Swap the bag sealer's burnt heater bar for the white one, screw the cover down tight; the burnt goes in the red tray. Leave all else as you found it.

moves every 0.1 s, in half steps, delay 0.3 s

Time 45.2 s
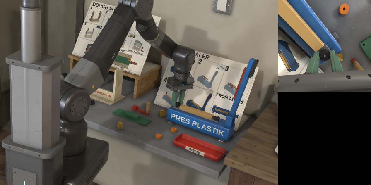C526 R564712664500600499412500453023e506594624

R498498501500398500500
R498498499500404500500
R499496498500440500500
R498492501500478500500
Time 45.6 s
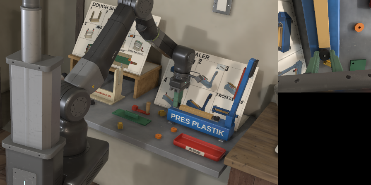C526 R564712665500600500457500410023e506594624

R498490501
R500490500
R499492498
hold
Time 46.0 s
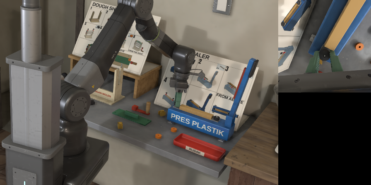C526 R564712665500600500502500400023e506594624

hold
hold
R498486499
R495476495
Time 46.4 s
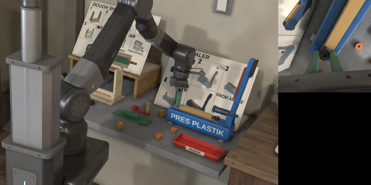C526 R564711665500600500502500400023e505593624

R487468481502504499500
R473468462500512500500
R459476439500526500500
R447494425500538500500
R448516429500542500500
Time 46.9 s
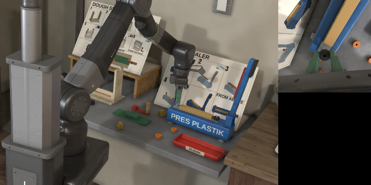C526 R563707663500600500501500400024e503590621

R456536444498542501500
R469562463498542501500
R482580478500540500500
R491578488500528500500
